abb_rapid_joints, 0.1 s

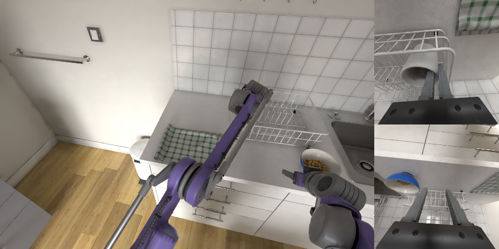R joints 18 -9 118 18 47 -25, 462 -278 129, 67 0 -74, 0 100 0, 48. L joints -23 60 77 -14 63 30, 754 -94 119, 45 3 -89, -5 100 0, 8. Torso joints 332. Camera 38 18 707, 71 16 -69, 22 -98 0
T_ROB_R: MoveAbsJ [18.3,-9.1,118.2,18.2,47.0,-25.5], vmax, fine, tool0;
T_ROB_R: g_MoveTo 47.7;
T_ROB_L: MoveAbsJ [-23.0,60.5,77.2,-14.5,62.9,29.7], vmax, fine, tool0;
T_ROB_L: g_MoveTo 7.7;
Set_torso [332.4];

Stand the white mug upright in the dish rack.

T_ROB_R: MoveAbsJ [18.3,-9.2,118.2,18.2,47.0,-25.5], vmax, fine, tool0;
T_ROB_L: MoveAbsJ [-22.9,61.1,78.4,-13.7,63.2,29.4], vmax, fine, tool0;
T_ROB_L: g_MoveTo 0.3;
